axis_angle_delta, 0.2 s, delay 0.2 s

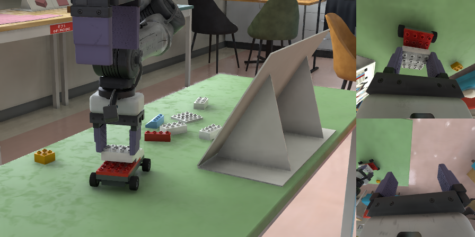R 401 -382 1045, 0 0 -100, 0 -100 0, 94. L 286 3 780, 0 0 -100, -100 -1 0, 57. Base. Camera 602 -986 1151, -19 94 -29, 98 20 2

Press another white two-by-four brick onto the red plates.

right position: 0.0 0.0 0.0
left position: 0.0 0.4 -0.7; gripper: 4.7
base: 0.0 0.0 0.0
